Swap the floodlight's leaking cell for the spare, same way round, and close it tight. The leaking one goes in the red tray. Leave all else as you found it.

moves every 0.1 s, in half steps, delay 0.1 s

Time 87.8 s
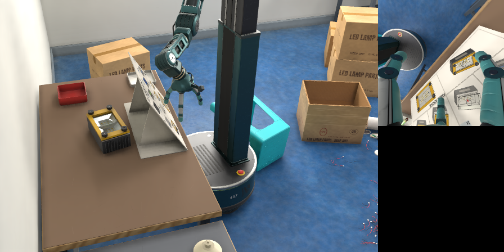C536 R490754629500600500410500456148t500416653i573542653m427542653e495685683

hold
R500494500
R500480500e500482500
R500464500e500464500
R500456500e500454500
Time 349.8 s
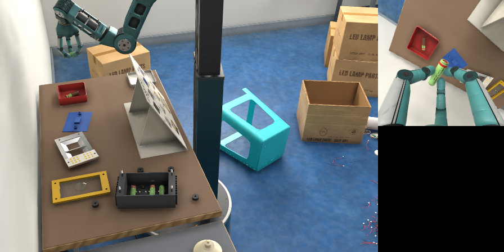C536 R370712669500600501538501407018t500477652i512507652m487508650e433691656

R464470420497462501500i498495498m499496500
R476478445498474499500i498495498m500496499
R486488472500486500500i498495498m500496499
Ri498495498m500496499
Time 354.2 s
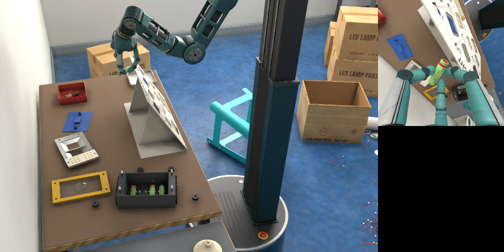C536 R435706622500600500570500429018t500477652i512507652m486508651e499687627

Ri498495498m500496499 B541502546
R491504492i498495498m499496499 B550503555
Ri498495498m499496499 B556503564
Ri498495498m499496499 B559504569
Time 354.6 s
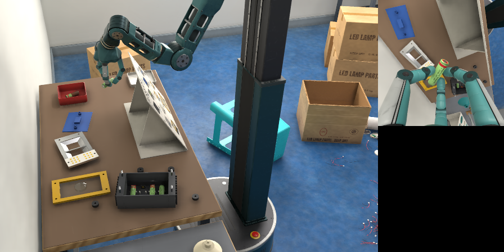C536 R422706597500600500581500441018t500477652i512507651m487508651e486687614

Ri498495499m499496500 B559504570
Ri498495499m499496500 B557503568
Ri498495498m500496500 B553503563
Ri498495498m500496499 B546502556
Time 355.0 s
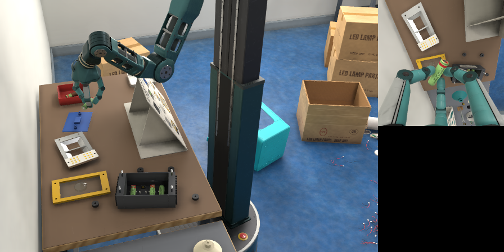C536 R411707562500600501591500459018t500477652i512507652m486508651e470687591

Ri498495498m500496499 B537501545
Ri498495498m500496499 B527501532
R505496506498500501500i498495498m499496499 B516500519
Ri498495498m499496499
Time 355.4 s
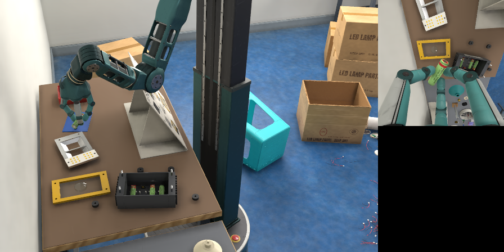C536 R408707539500600501596500472018t500477652i512507652m487508651e463687575

R503496507i498495498m499496499
Ri498495498m499496500
Ri498495498m499496500
Ri498495498m500496500
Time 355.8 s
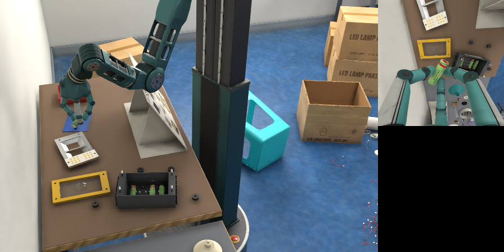C536 R408706540500600500596500471018t500477652i512507652m486508651e462687574

Ri498495498m500496499
Ri498495498m500496499
Ri498495498m500496499
Ri498495498m499496499
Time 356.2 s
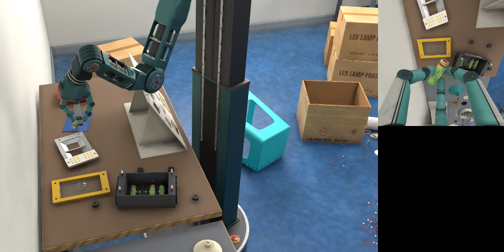C536 R408707539500600500596500472018t500477652i512507652m487508651e462687574

Ri498495498m499496499
R501502497i498495499m499496500
R510518487i498495499m499496500
R521538473500502500500i498495498m500496500
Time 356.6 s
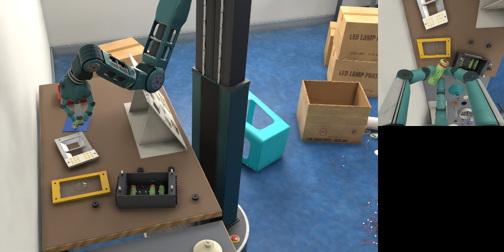C536 R409707539500600500596500472018t500478652i512507652m486508651e462687574

R535560456500504500500i498495498m500496499
R545576443500506500500i498495498m500496499
R549586439500506500500i498495498m499496499
R549588437498506501500i498495498m499496499
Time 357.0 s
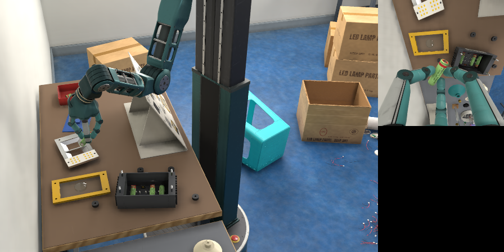C536 R416720529500600501595500469018t500477652i512507652m487508651e467689573

R549586437498506501500i498495498m499496500
R549586437498510501500i498495498m499496500
R548582440497528499500i498495498m500496500
R543576444499552498500i498495498m500496499
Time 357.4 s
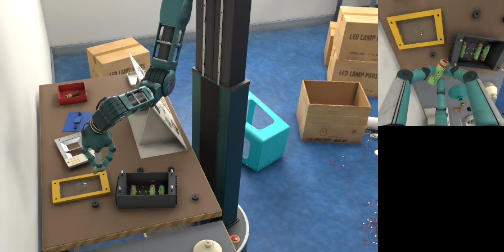C536 R427739516500600500593500462018t500477652i512507652m486508651e472688569

R531552460500576500500i498495498m500496499
R515526480500590500500i498495498m500496499
R504508494498596501500i498495498m499496499
R498500501500598500500i498495498m499496499
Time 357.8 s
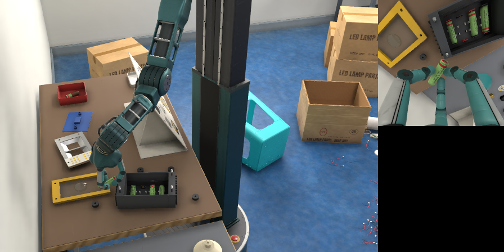C536 R432749509500600500559500419018t500477652i512507652m487508651e469679556

R499498503500598500500i499495498m499496499
R498498501500598500500i499495499m500496500
R498500501500598500500i498495499m500496500
R498498501498598501500i498495499m500496500
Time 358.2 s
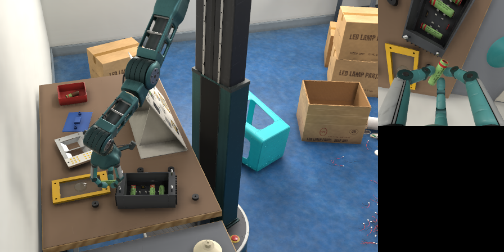C536 R432749509500600500492500400018t500478652i512507652m487508651e461668547

R498498501498598501500i498495498m500496499
R499500503499598498500i498495498m500496499
R498498501499598498500i498495498m499496499
R500500500499596498500i498495498m499496499
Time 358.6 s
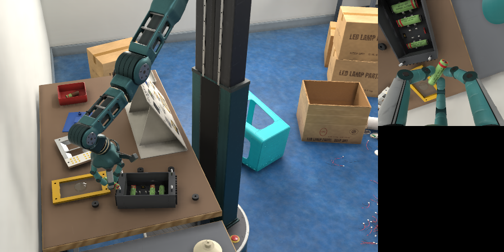C536 R432749509499600500429499430018t500478652i512507652m487508651e454664547

R507502506497590499500i498495498m499496499
R514500511496578500500i498495498m500496499
R524502520492568501500i498495498m499496500
R541502532489546505500i498495498m499496500
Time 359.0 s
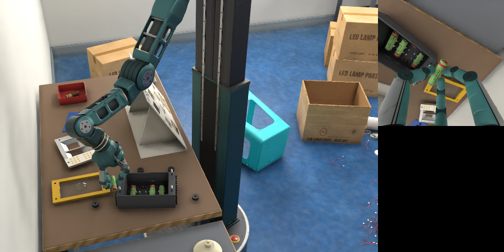C536 R434748510499600498401498484018t500478652i512507652m487508651e455675558

R559504548485524506500i498495498m500496499
R573504555485508506500i499495498m500496499
R583506564486498508500i499495498m500496499
R575512556492492508500i498495499m499496500
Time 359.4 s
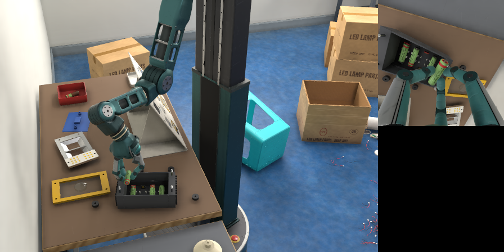C536 R446749520494599489400494501018t500478652i512507651m487508651e470691577

R544526535504492500500t500507497i498495499m499496500
R516532511513496494500i498495499m499496500
Ri498495498m500496499
Ri498495498m500496499
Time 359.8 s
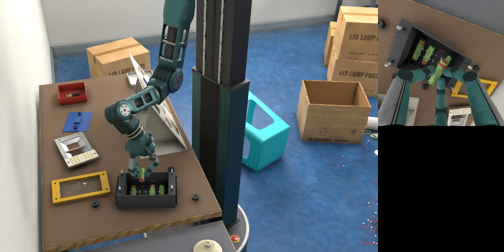C536 R455754526494599492400494497018t500478652i512507652m487508651e478695586

R497500499502500499500i498495498m500496499
Ri498495498m499496499
Ri498495498m499496499
R501508502i498495498m499496499
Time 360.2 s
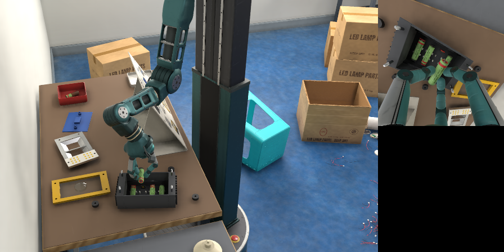C536 R455754526494600493400494497018t500478652i512507652m487508651e477694584

R499530503503500497500i498495498m499496500
R497548503505500496500i498495498m499496500
R497556503505500496500i498495498m500496500
R497556503503500497500i498495498m500496499
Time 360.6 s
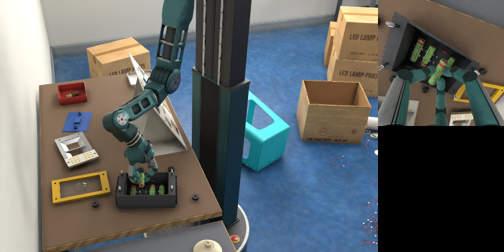C536 R454761527497600495400496497018t500478652i512507652m487508651e476694583

R499554503i498495498m500496499
R500546500i498495498m500496499
R500534500i498495498m499496499
R500526500i498495498m499496499
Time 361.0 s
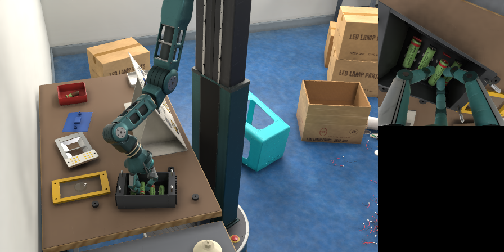C536 R454772527498600496400498497017t500478652i512507651m487508651e474693580

R500520500t500505498i495497497m504498498
R501518502
hold
hold
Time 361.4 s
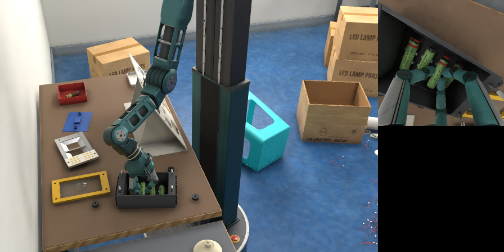C536 R454774527498600495400498497016t500478651i510506650m488507650e473692579

Rt500505499i497498499m502499500
R501514502t500502500i499499500m501499500
Rt500501500i501501501m499500500
Rt500500499
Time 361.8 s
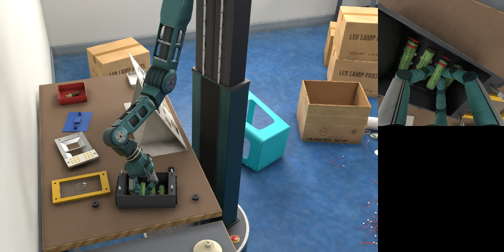C536 R454775527498600496400498497016t500476652i510506650m488507650e473692579

Rt500501499
hold
hold
R502500505i502501501
R502490505t500503499m498501501
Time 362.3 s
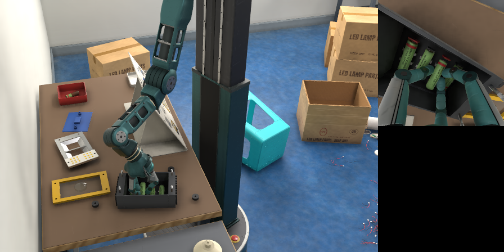C536 R454775526497600496400497497017t500475652i510506650m488507649e473692578

R502476504i502501501
R501464502
R501456502t500503499
R501458502t500504499
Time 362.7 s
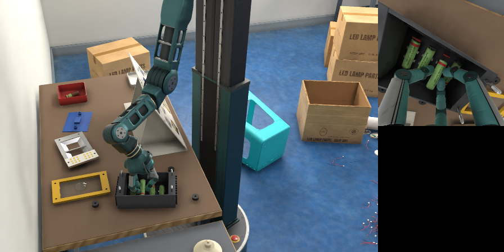C536 R454771527498600496400497497019t500476652i512507651m487508650e474693581

R499472498
hold
Rt500503498i500500499
Rm501500499
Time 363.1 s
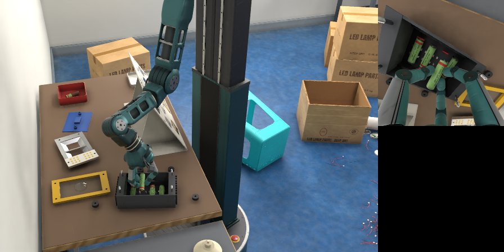C536 R454765527498600496400497497019t500476652i512507651m486508650e475693582

hold
Ri499500500
Rt500499501i503502502m496502503
R499506498503500501500t500501500i499500500m499500501
